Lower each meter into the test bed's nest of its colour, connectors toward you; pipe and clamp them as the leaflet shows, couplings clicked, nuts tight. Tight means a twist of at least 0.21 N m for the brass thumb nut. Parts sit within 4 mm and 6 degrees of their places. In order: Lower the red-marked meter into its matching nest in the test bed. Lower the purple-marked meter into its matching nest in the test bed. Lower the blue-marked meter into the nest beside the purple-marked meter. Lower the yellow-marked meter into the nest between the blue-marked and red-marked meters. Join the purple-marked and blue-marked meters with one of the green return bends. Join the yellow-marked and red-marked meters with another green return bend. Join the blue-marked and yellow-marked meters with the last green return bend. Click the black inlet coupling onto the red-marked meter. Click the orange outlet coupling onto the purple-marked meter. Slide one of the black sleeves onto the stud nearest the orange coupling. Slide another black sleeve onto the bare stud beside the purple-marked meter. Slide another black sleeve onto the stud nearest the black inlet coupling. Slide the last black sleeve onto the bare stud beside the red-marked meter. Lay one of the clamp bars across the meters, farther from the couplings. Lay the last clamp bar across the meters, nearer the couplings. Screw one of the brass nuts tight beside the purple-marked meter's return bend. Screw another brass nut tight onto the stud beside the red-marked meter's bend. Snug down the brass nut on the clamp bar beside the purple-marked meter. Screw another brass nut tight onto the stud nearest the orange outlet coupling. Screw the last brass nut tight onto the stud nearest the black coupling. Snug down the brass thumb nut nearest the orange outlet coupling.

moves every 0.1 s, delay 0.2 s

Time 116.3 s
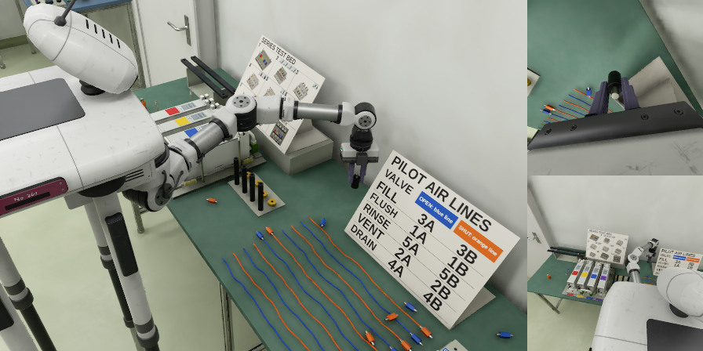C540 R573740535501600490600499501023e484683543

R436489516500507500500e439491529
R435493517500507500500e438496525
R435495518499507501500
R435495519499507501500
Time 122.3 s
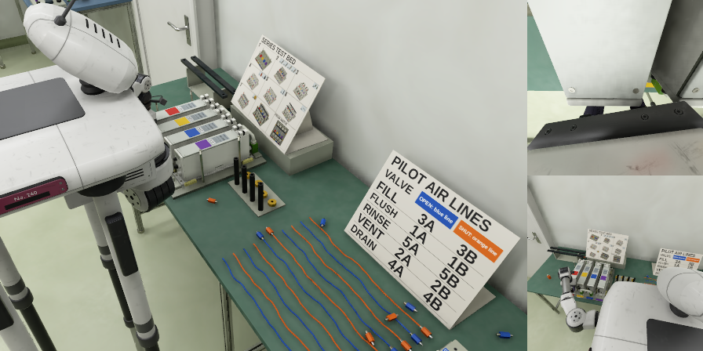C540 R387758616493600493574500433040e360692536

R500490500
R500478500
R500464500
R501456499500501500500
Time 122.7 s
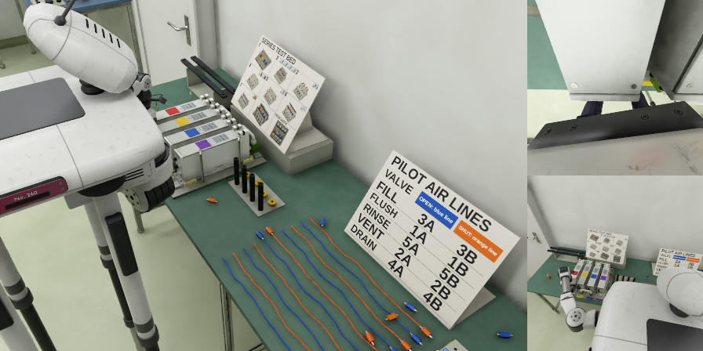C540 R387755616493600493574500433040e360691536

R507455496500505500500
R515461491499510499500
R526469485499517498500
R532475482499523497500
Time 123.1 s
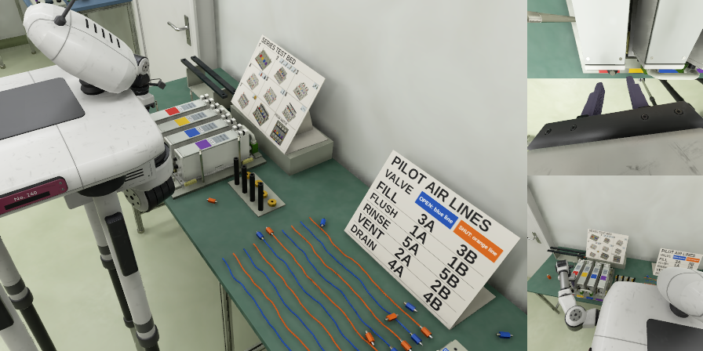C540 R389738615493600493571500429040e360683535

R531484482500522498500
R524492486500516498500e499500499
R514501492499509499500e499505500
R506506497499504499500
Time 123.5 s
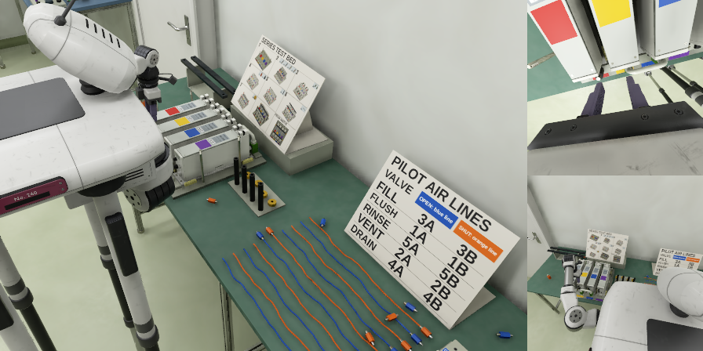C540 R400729608494600495548499412040e360678533

R502506499
hold
hold
hold
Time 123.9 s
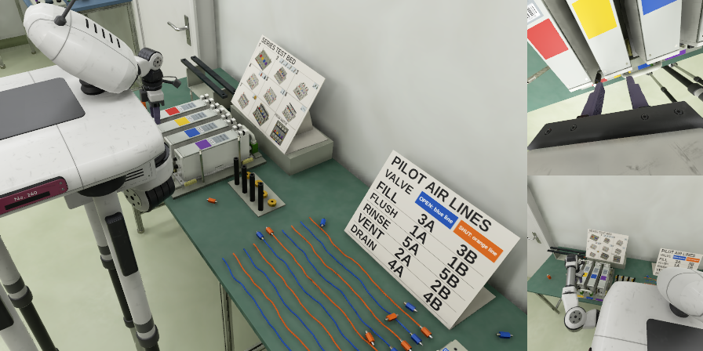C540 R403730607495600494543497410040e359680533

hold
B500503500
B500506500
B499510500
B499513500
B499517500
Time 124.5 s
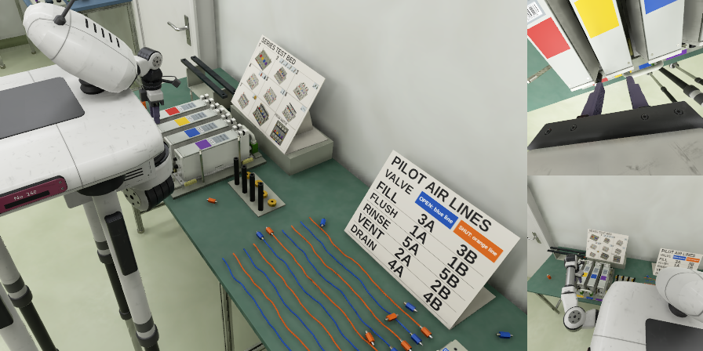C540 R402730608495600495543497410040e359680534

B499520500
B498523500
B498525500
B498528499
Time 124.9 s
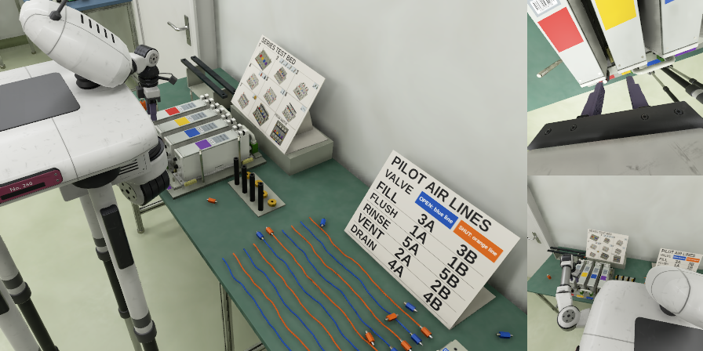C540 R398730614495600494543497410040e355680539

B498531499
B497534500
B497536500
B497538500
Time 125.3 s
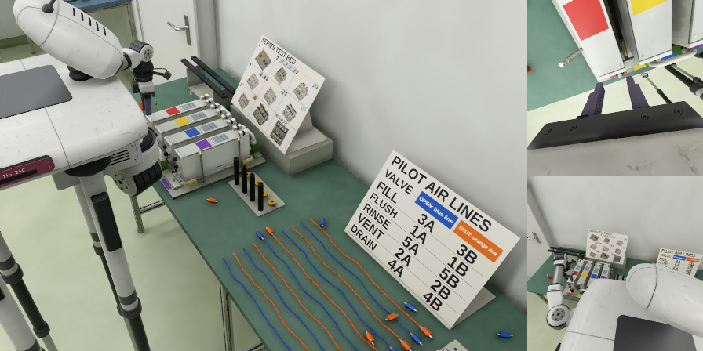C540 R391730623495600495543497410040e348680548

B497540500
B497542500
B497544499
B497545499
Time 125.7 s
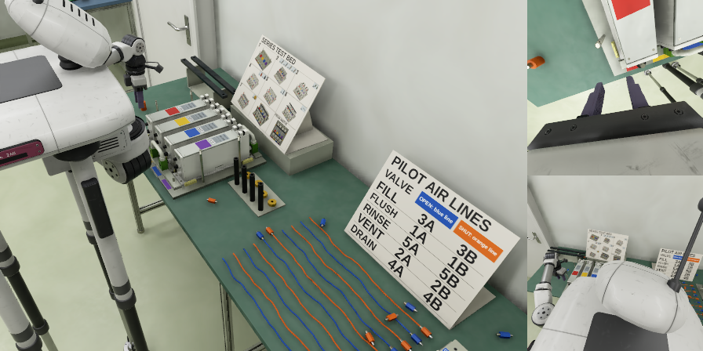C540 R381730636495600495543497410040e339680560

B497546500
B497547500
B497548500
B496548499
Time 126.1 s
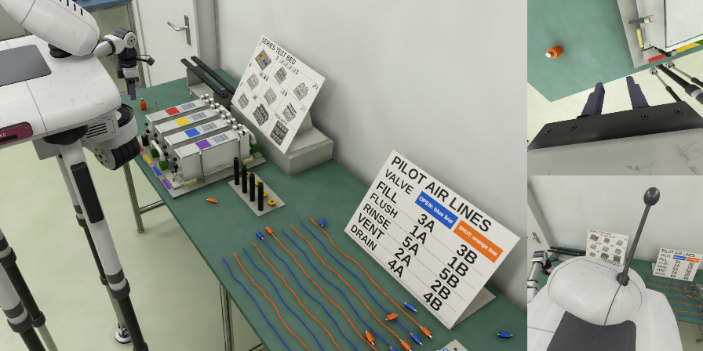C540 R371730651495600495543497410040e328680575

B496548500
B497548500
B497547500
B497546499
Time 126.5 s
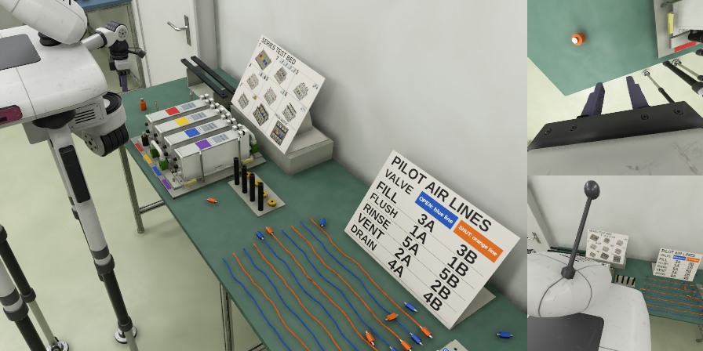C540 R357730669495600495542497410040e314680596

B497546499
B497545500
B497543500
B497542500
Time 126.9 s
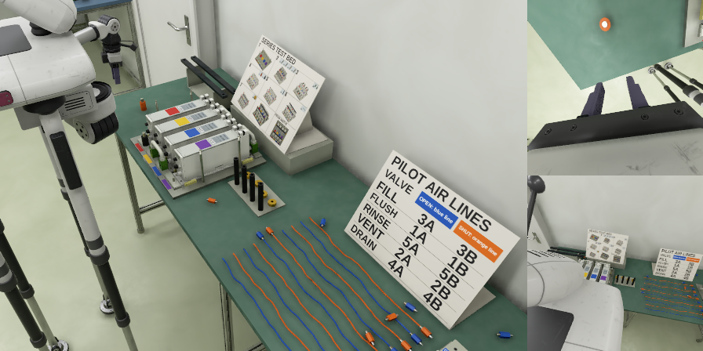C540 R348730683495600495542497409040e306680607

B497540499
B497538500
B497535500
B497533500
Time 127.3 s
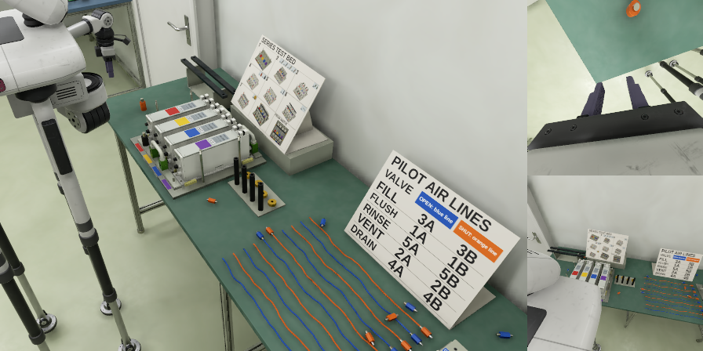C540 R338730697495600494542497409040e295680621

B498531499
B498529500
B498525500
B498522500
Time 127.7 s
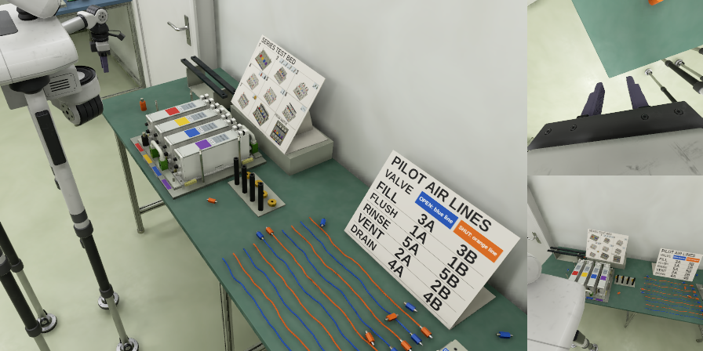C540 R329730709495600494542497409040e285680635

B499519500
B499516500
B499513500
B499509500
